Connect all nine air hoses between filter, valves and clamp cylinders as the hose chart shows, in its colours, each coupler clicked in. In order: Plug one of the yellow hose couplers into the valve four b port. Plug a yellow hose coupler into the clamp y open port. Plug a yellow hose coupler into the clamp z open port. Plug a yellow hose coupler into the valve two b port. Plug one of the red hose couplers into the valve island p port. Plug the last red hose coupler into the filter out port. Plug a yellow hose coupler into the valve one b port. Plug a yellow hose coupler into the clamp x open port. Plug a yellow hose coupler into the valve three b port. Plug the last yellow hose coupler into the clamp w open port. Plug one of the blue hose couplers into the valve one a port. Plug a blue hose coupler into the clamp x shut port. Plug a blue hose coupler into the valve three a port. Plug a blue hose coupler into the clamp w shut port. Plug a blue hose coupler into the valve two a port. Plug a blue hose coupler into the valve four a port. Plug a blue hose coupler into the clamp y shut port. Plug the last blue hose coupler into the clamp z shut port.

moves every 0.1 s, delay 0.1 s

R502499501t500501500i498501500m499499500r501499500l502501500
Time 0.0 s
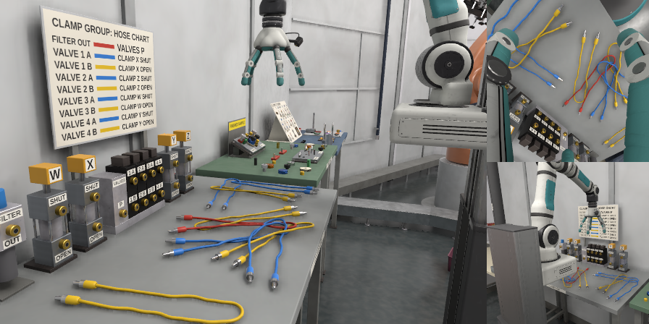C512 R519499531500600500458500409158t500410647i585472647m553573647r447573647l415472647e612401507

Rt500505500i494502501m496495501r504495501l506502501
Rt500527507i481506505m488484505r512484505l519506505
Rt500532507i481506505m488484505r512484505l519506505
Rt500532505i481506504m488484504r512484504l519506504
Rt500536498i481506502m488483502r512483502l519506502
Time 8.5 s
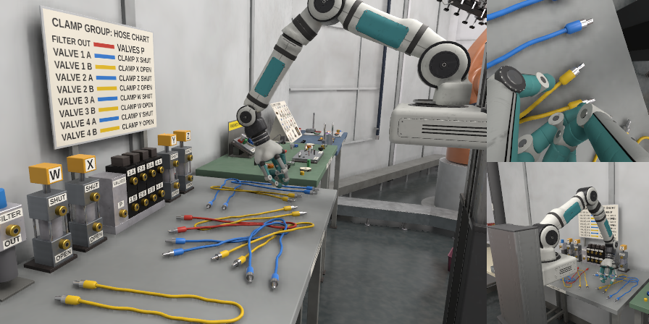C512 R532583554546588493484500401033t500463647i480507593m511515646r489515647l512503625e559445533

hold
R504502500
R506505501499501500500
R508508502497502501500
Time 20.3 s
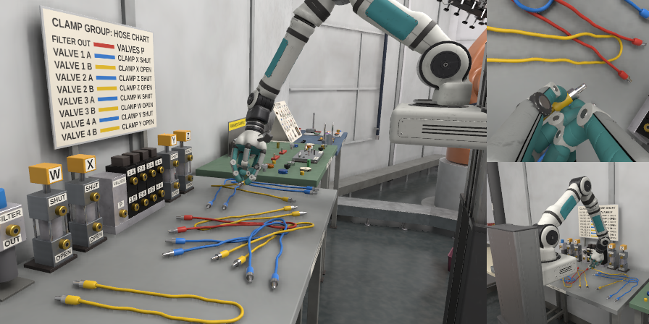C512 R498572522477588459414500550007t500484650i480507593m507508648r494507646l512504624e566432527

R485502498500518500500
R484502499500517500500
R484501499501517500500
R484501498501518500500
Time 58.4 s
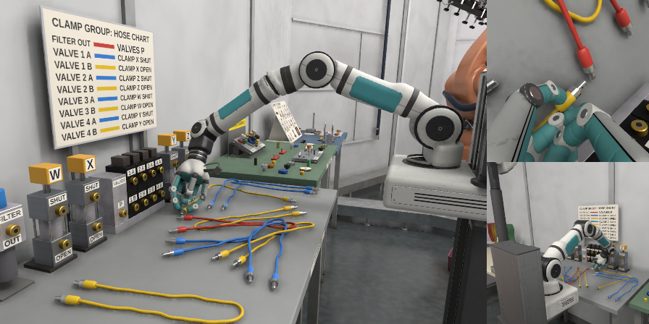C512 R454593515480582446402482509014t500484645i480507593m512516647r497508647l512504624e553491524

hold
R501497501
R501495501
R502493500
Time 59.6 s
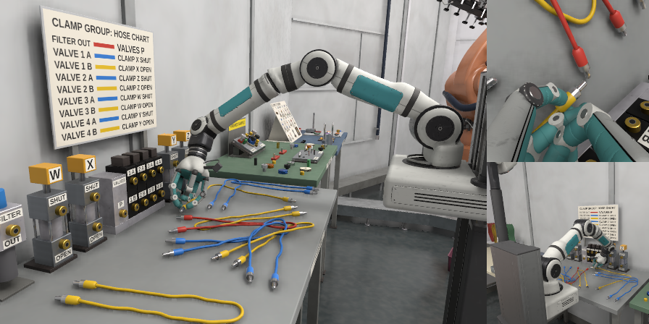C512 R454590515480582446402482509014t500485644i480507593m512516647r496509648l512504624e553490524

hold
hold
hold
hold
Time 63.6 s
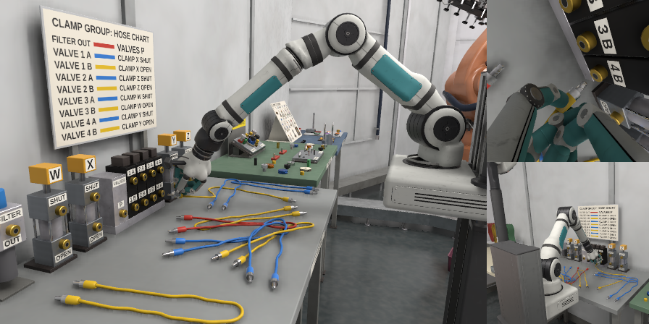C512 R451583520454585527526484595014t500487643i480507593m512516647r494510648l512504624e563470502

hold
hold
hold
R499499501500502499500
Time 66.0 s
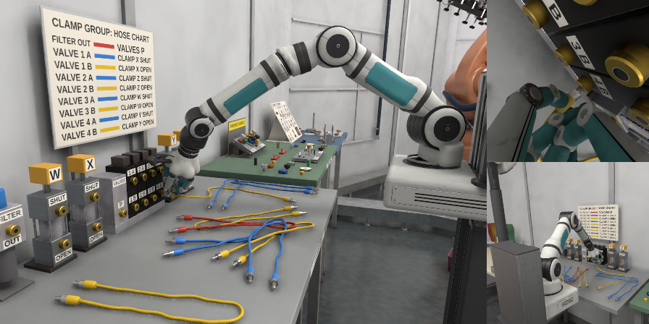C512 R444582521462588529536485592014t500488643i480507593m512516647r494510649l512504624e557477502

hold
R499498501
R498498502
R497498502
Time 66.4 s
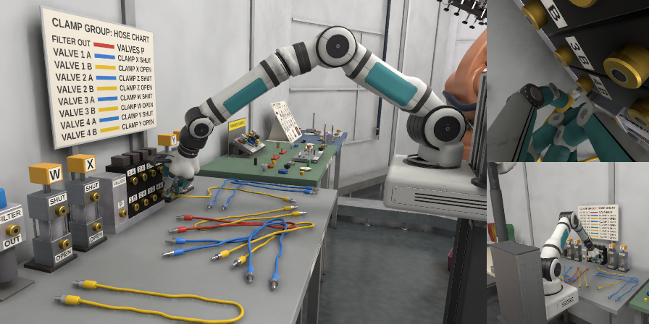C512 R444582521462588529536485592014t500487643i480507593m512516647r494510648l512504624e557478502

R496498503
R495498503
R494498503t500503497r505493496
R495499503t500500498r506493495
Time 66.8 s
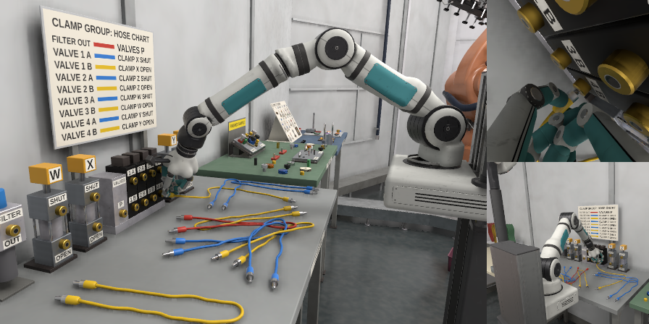C512 R443582522462588529536485592015t500487643i480507593m512516647r491510649l512504624e557478503

R497499502t500498499
Rt500498499
Rt500500498r504494496
Rt500502497
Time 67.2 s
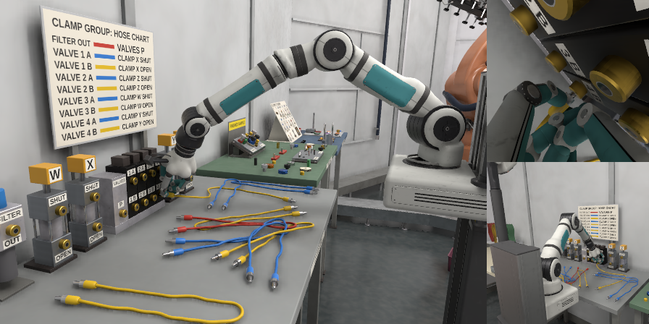C512 R442582523462588529536485592015t500484642i480507593m512516647r494509648l512504624e556479503

Rt500486502r495507501
Rt500486501
R500498500t500487501r494506501
Rt500503497r494506500
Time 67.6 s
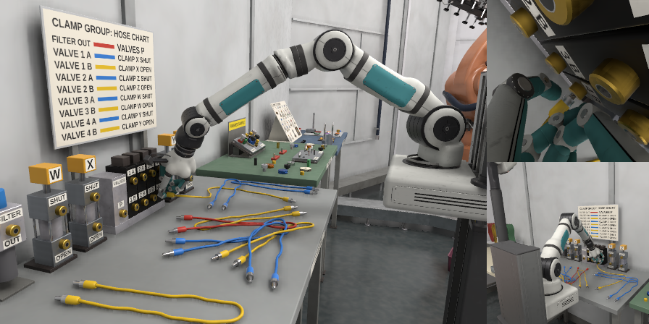C512 R441582522462588529536485592029t500472642i480507593m512516647r489515648l512504624e556479503

Rt500510497r496505499
Rt500510499r499502499
Rt500500506r500500499
hold
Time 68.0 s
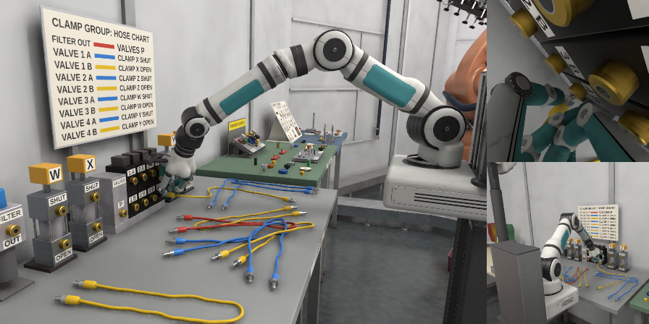C512 R441582522462588529536485592026t500480642i480507593m512516647r486519647l512504624e556479503

Rt500497505
hold
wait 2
R503499500
R505499499
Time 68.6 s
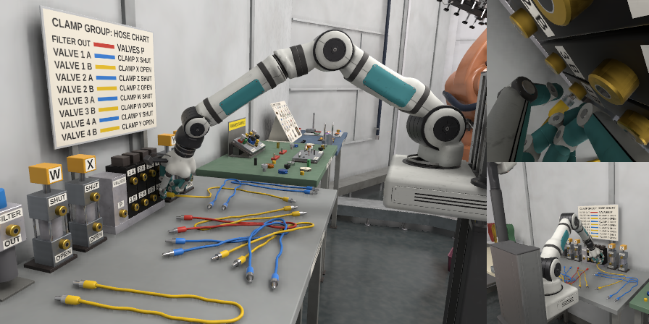C512 R441582522462588529536485592028t500477647i480507593m512516647r487518647l512504624e556479503

R507499499
R508500498
R509500498
R509500497
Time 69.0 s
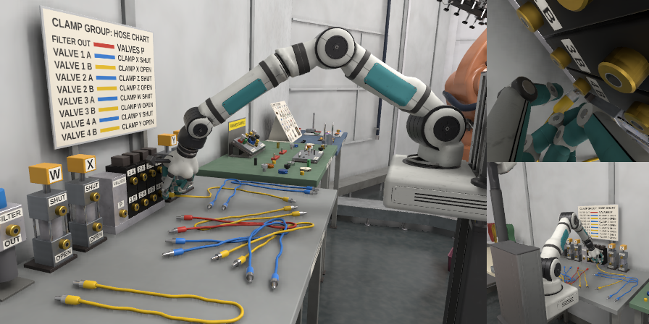C512 R444583521462588529536485592028t500477647i480507593m512516647r487518647l512504624e558477502

R509500497
R509499498
R508500499
R506500499
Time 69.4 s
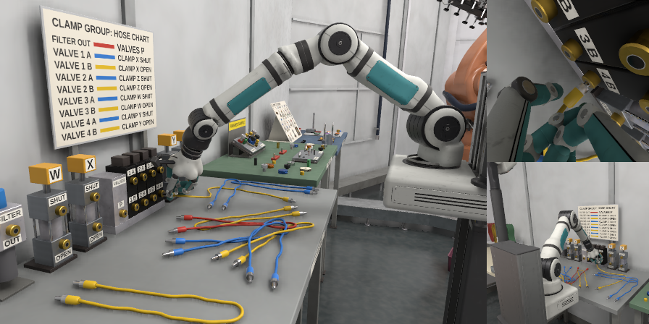C512 R447583520462588529536485592028t500477647i480507593m512516647r487518647l512504624e559475502

hold
hold
hold
R502498501500497500500
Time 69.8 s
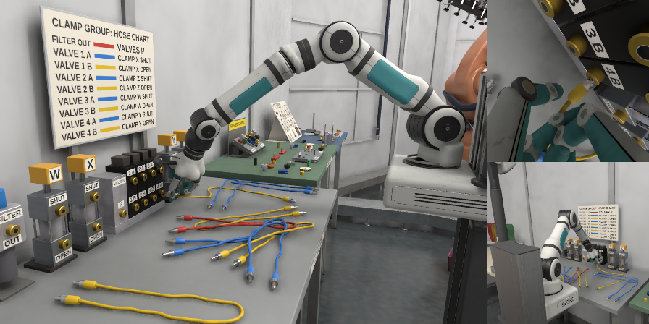C512 R448583520462588529536485592028t500477647i480507593m512516647r487518647l512504624e559475502

R502498501500494501500
R502499501500491501500
R503500501500488501500
R503499501500487501500
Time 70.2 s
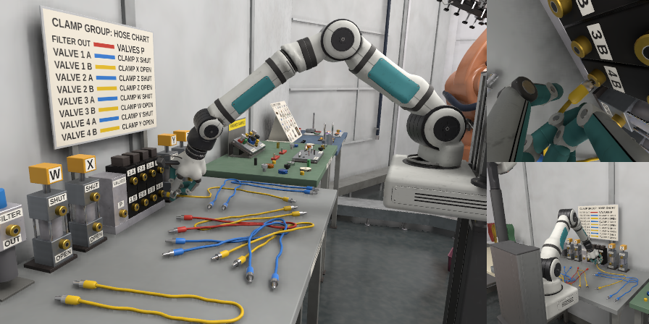C512 R448583520458587525526485595027t500477647i480507593m512516647r487518647l512504624e560473503

R503498501500487501500
R503498501500489501500
R502499501500492500500
hold
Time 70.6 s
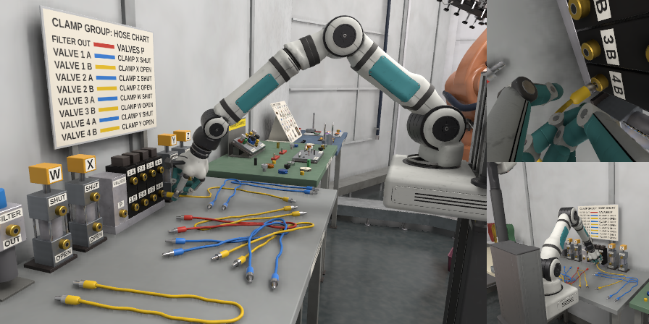C512 R449583520453587517507485599027t500477647i480507593m512516647r487518647l512504624e563471505

R501499501500499500500
hold
hold
R502499500t500510500r505493500
Rt500512500
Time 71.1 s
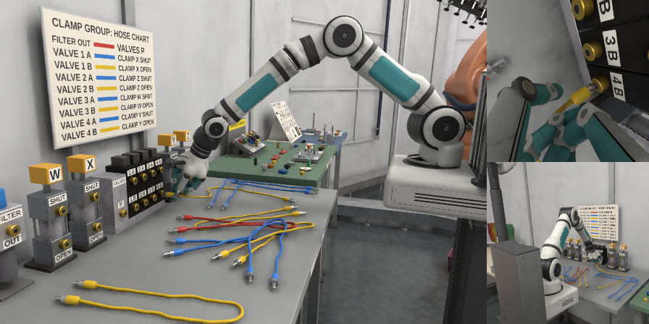C512 R449583520453587517506485599025t500479647i480507593m512516647r487517647l512504624e563471505

Rt500514499r505493500
Rt500509498r505493499
Rr506493498
hold
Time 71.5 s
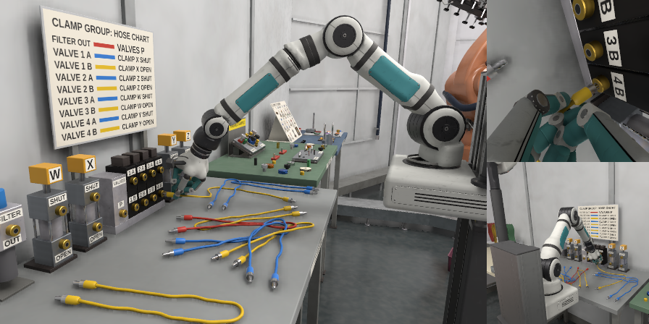C512 R449583520453587517506485599012t500491647i480507593m512516647r493509647l512504624e563471505

hold
Rt500504498
Rt500505497
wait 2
R500498501
hold
R500499501
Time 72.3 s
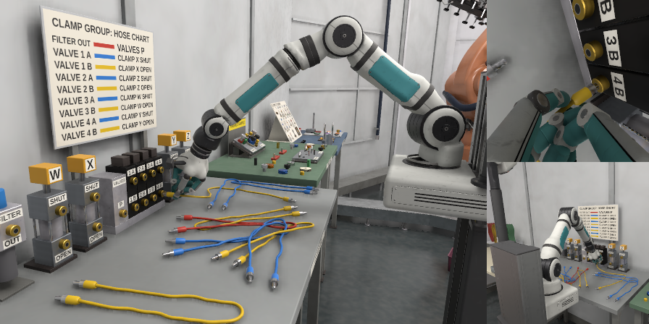C512 R449583520453587517506485599011t500490647i480507593m512516647r493508647l512504624e562471505

hold
hold
R500498500
hold
hold
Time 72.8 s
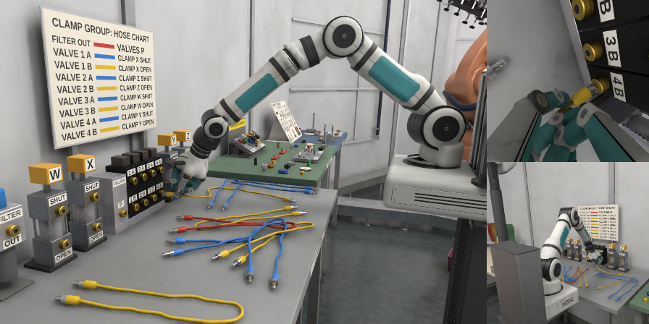C512 R449583520453587517506485599011t500490647i480507593m512516647r493508647l512504624e562471505

hold
R499499501
hold
R498498502
R497498502
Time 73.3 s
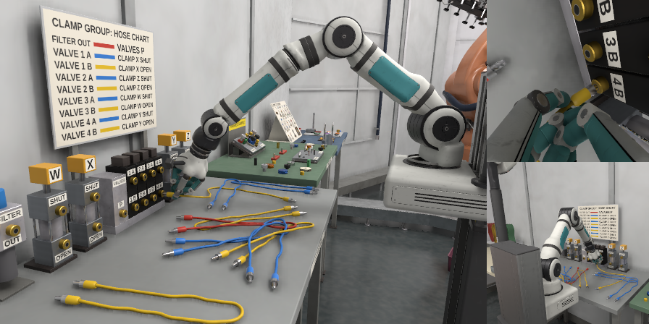C512 R449583520453587517506485599011t500490647i480507593m512516647r494508647l512504624e562471505

R497498502
R496498502
R496498502
R496499502
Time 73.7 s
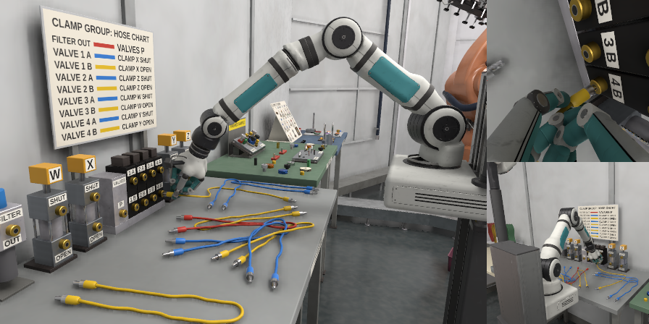C512 R448583520454587517506485599011t500491647i480507593m512516647r494508647l512504624e562472505

R496498502
R497498502t500507496
Rt500512492
Rt500514491
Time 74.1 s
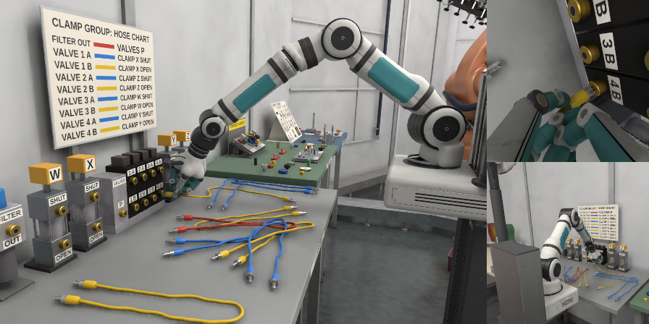C512 R447584520454587517506485599011t500491647i480507593m512517647r493508648l512504624e561472506

Rt500516490
R497497502t500518488m500499499
R496497503t500519487m500498499r505492495
Rm500496499r507487493
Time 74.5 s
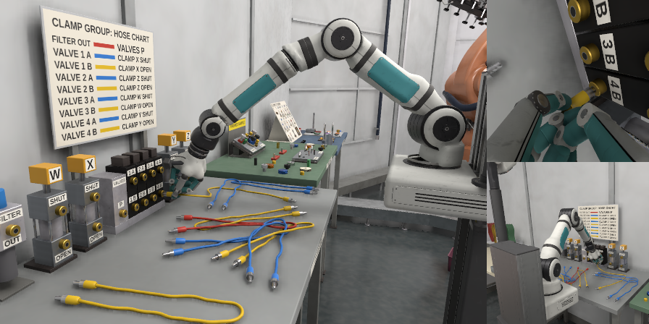C512 R447584520454587517506485599010t500494645i480507593m512518647r494511648l512504624e561472505

R495497504m500494498r507485491
R494496504t500516490m500493499r507485491
hold
Rt500504497m501499500r504494497
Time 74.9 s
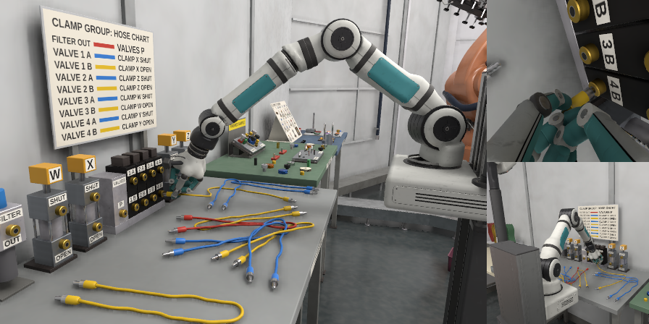C512 R447584520454587517506485599010t500493646i480507593m511517647r494510648l512504624e561473506

Rt500501498m501498499r506490494
Rt500499499m502498499r508486492
R494497503t500502498r510487491
Rt500506496m503499500r513488489
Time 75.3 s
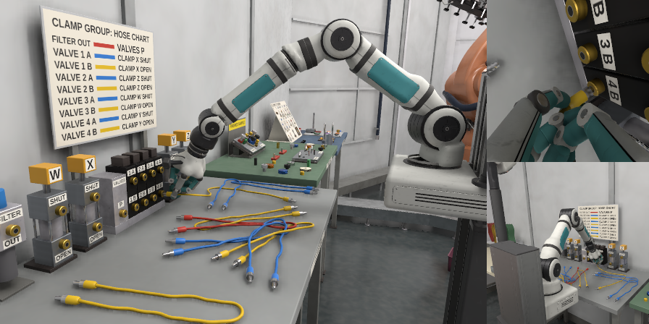C512 R447583521454587517506485599010t500490646i480507593m512516646r492506647l512504624e561473506

Rt500511493m501501500r516491489
hold
hold
R496497502
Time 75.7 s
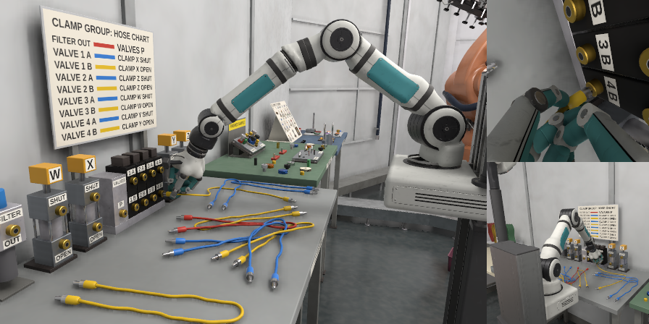C512 R446583521454587516506485599011t500489646i480507593m513516646r492505646l512504624e561473506

R495497502
R494496503
R494496503
R493496503t500512494m499500501r506500499
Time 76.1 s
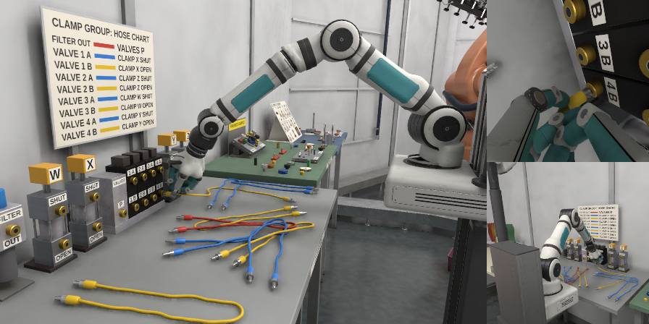C512 R446583521454587516506485599011t500489645i480507593m513516646r492505646l512504624e561473506

Rt500521487r510500497
Rt500526483r514499496
Rt500526482m498499499r518496492
Rt500526482m498497498r519494490
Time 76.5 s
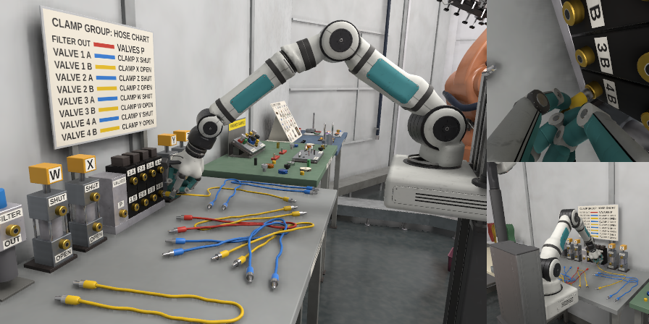C512 R446583520454587516506485599011t500494645i480507593m513519648r493509648l512504624e560474506

R494496505t500523484m497494497r519492489
hold
hold
R496496505
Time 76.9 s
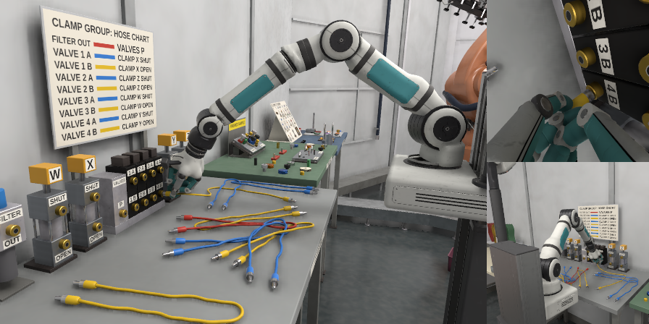C512 R446583520454587516506485599011t500496645i480507593m513520648r493511648l512504624e560474506

R497496504
R498497504
R499497504
R501497503
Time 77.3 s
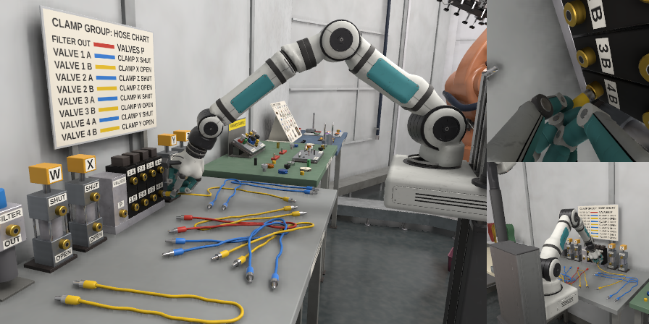C512 R446583520454587516507485599011t500497645i480507593m513520648r493512649l512504624e561473506

R502497503
R503498503t500497499r515490491
R504498502t500493501m495489496r512491493
R505498502t500490502m494487494r510492494
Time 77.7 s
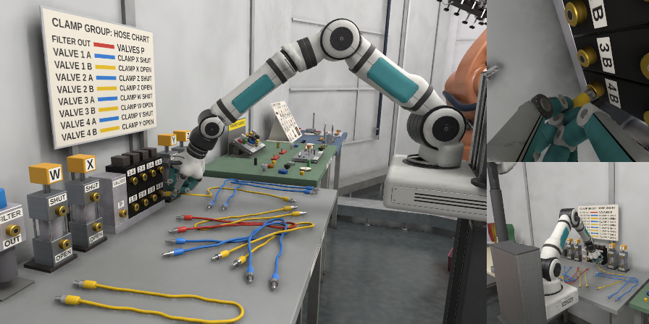C512 R447584520453587516506485599011t500495645i480507593m514519648r494511648l512504624e561472506

R505497500t500496499m493487494r506495496
Rt500505497
Rt500509497m498498499r502496497
Rm500502500
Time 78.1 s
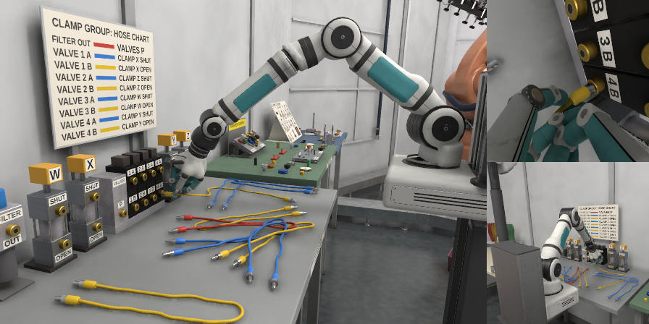C512 R447583521453587517507485599008t500488646i480507593m510513646r499507646l512504624e562472506

Rt500507498m501505500
Rt500496499m502504500r492504501
Rt500495499m501501500
Rr491504501
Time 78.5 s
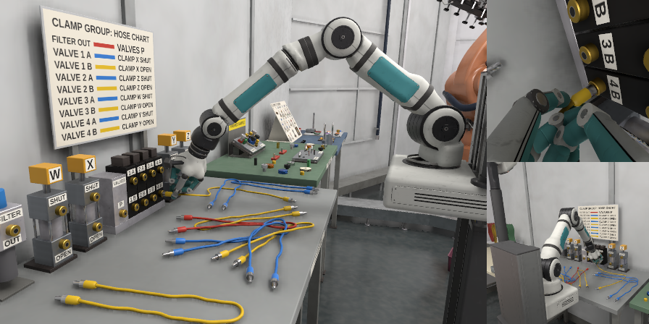C512 R447583520453587517507485599013t500488646i480507593m512518646r496510646l512504624e562472505

Rt500500499r494506501
Rr495507500
Rt500501500r495507500
hold
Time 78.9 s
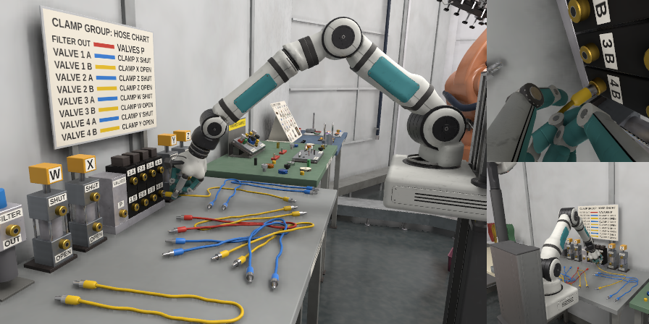C512 R448583520453587517506485599020t500487645i480507593m512517646r488516647l512504624e562472505

Rt500499500r498502500
hold
Rt500499500
Rt500499501
Rt500498502
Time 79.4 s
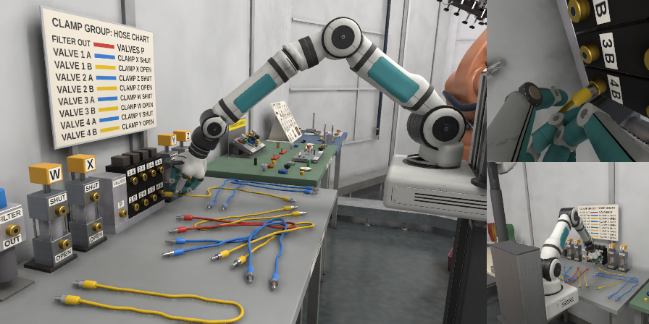C512 R448583520453587517506485599024t500484647i480507593m512517646r486519647l512504624e562472505

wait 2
R502497500
R504495500
R506492499
R508490498
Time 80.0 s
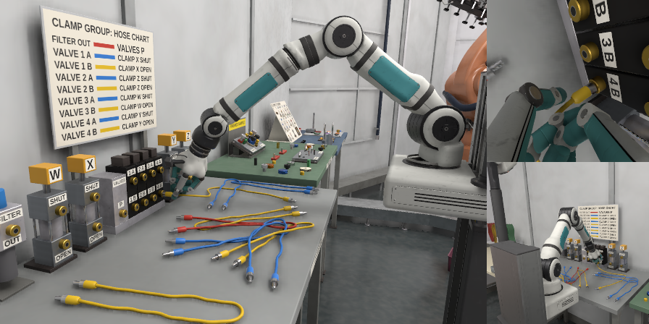C512 R449582520453587517506485599024t500484647i480507593m512517646r486519647l512504624e563470505

R510487498
R512486497
R514485496
R516486496501499499500
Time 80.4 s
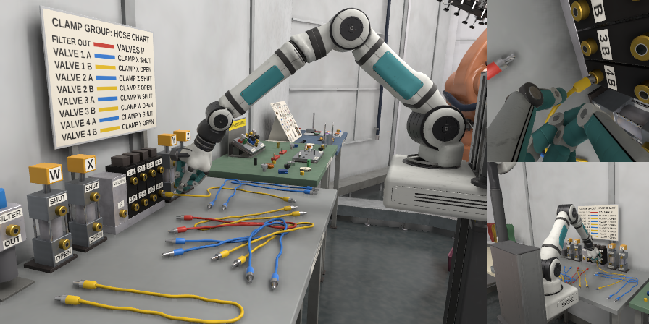C512 R453576518453587517506485599024t500484647i480507593m512517646r486519647l512504624e568465504

R517489500502497498500
R517493504503495496500
R516498510505493494500
R515502513506490493500
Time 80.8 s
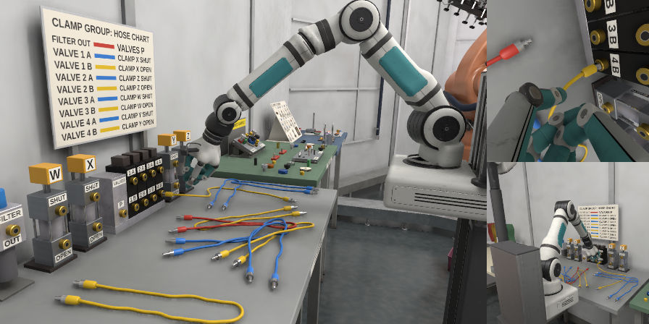C512 R460574520457588518498479598024t500484647i480507593m512517646r486519647l512504624e572461505

R514504515507488491500
R515504516507487491500
R515505515506487491500
R516504515506487490500
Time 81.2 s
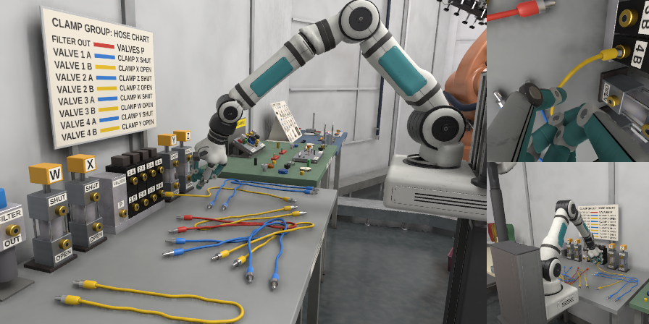C512 R467576526465592519476472593024t500484647i480507593m512517646r486519647l512504624e573461507

R515504515505486490500
R515504514504486490500
R516504514504486490500
R517504513504486491500
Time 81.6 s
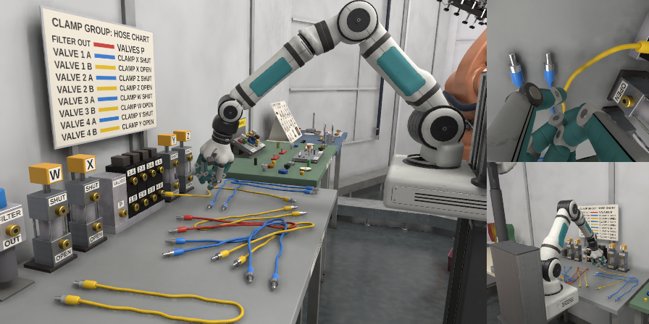C512 R474578532475595519452471583024t500484647i480507593m512517646r486519647l512504624e573461509

R517504513503486491500
R517504512502485490500
R516503511501485490500
R516503510501485491500
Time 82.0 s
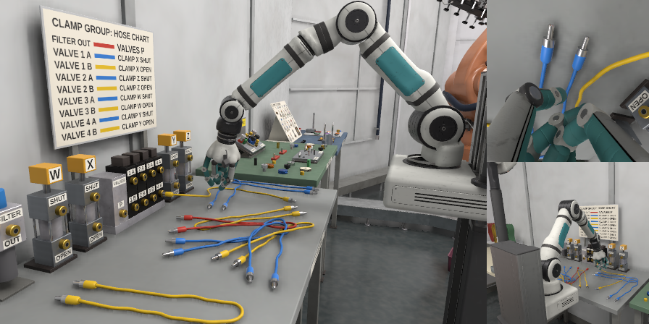C512 R481581537485597518431477569024t500484647i480507593m512517646r486519647l512504624e573461512

R517503510501485491500
R517503510500485491500
R516502509499485491500
R516501509498485491500
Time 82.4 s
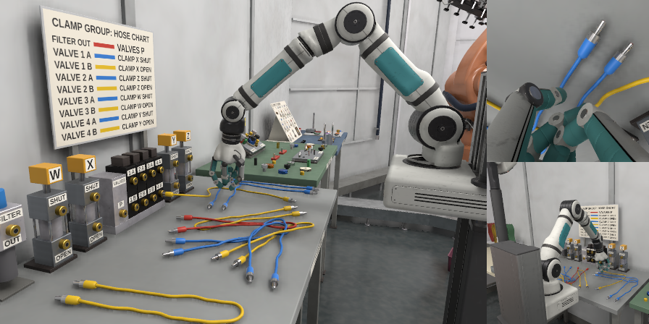C512 R487582541493599516416486553024t500484647i480507593m512517646r486519647l512504624e573461514

R516501508498485492500
R517501508497485492500
R517500507497485492500
R516500506496485493500
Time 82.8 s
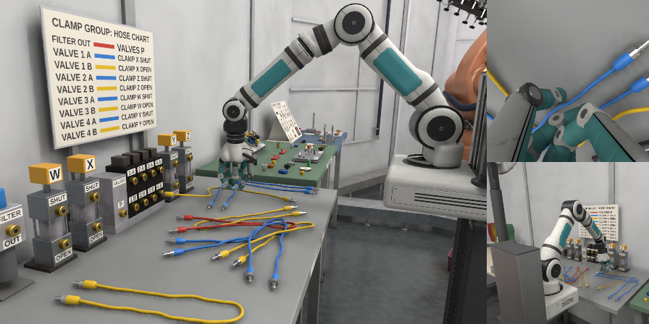C512 R495583544504599511404500529024t500484647i480507593m512517646r486519647l512504624e573461517

R516500506496485493500
R516500506495485493500
R516500505494485494500
R516500505494484494500
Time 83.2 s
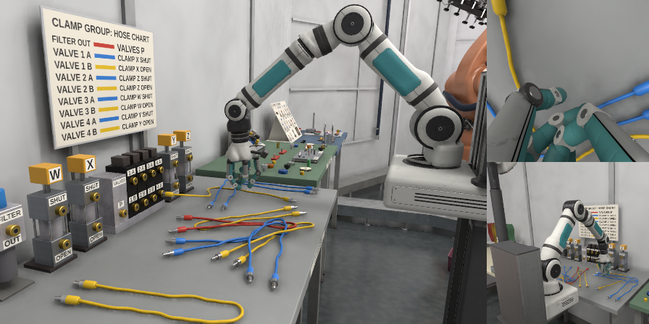C512 R502583546511599505401511505024t500484647i480507593m512517646r486519647l512504624e574462519

R516499505494484494500
R515499504494485495500
R515499504493485495500
R515499503492485495500
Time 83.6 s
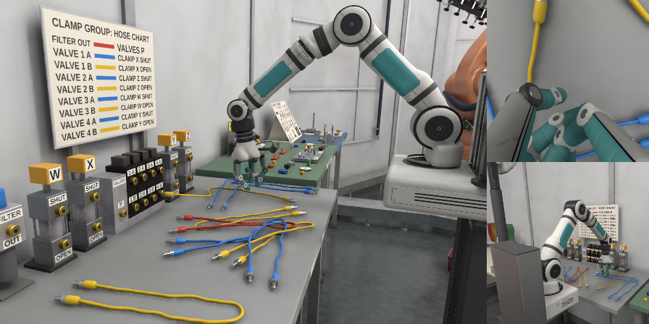C512 R509583548519598499404519480024t500484647i480507593m512517646r486519647l512504624e575462521

R514498503492485496500
R514498503492485497500
R515497502491486497500
R514497502491486497500
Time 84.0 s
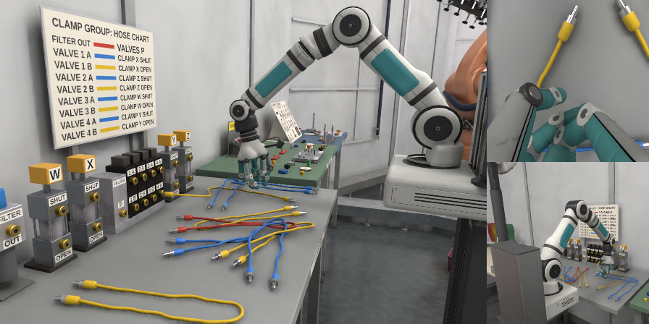C512 R515583549525596491412519457024t500484647i480507593m512517646r486519647l512504624e575462524

R513497502491485497500
R513497501490485498500
R513496501490486499500
R513496501490486499500
